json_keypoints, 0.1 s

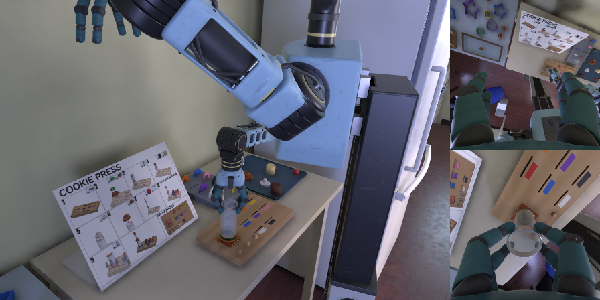R 262 -49 152, 0 0 -100, -95 -32 0, 29, tips 19 -23 130, 19 22 130, -19 25 131, -19 -26 131. L 449 195 669, 0 0 -100, 0 -100 0, 112, tips 19 66 131, 19 -66 131, -19 -66 131, -19 66 131. Base. Camera -3 807 745, 29 -86 -41, -94 -33 2
{"right": {"points": [262.0, -49.2, 271.9, 284.7, -41.0, 151.9, 238.6, -56.6, 152.0], "thumb": [19.5, -22.7, 130.1], "index": [18.6, 22.1, 130.5], "middle": [-18.6, 24.9, 130.8], "ring": [-18.6, -26.4, 131.0]}, "left": {"points": [449.1, 194.9, 788.8, 448.9, 128.9, 668.9, 448.7, 260.6, 668.7], "thumb": [18.6, 66.1, 131.0], "index": [18.6, -66.1, 131.0], "middle": [-18.6, -66.1, 131.0], "ring": [-18.6, 66.1, 131.0]}, "base": [0.0, 0.0, 0.000]}

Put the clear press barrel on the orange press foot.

{"right": {"points": [260.7, -49.4, 261.6, 276.5, -43.6, 141.6, 244.4, -54.4, 141.6], "thumb": [18.3, -10.5, 126.7], "index": [21.6, 0.1, 121.5], "middle": [-15.6, -0.1, 120.8], "ring": [-15.6, -0.4, 121.0]}, "left": {"points": [448.9, 195.0, 788.9, 448.7, 129.1, 668.9, 448.6, 260.8, 668.8]}, "base": [0.0, -0.1, 0.000]}
